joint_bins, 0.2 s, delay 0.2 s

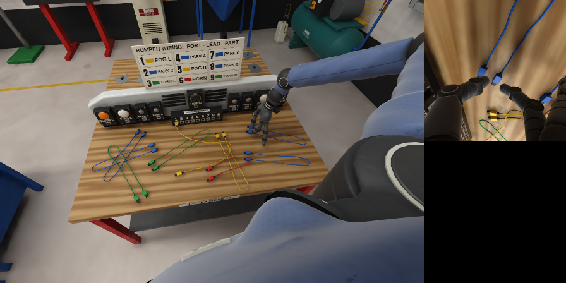R joints 86 77 -122 95 -41 2 -51, 632 -637 912, 18 17 -97, -92 38 -10, 74, tips 0 -24 177, 15 126 155, -15 20 178. Torso joints 942. Base. Head -30 53. Camera 120 -49 1750, 52 -30 -80, -51 -86 0

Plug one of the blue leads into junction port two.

125 129 127 129 131 127 127 127 128 128 128 128 128 128 128 128 128 128 128 128 128 128 128
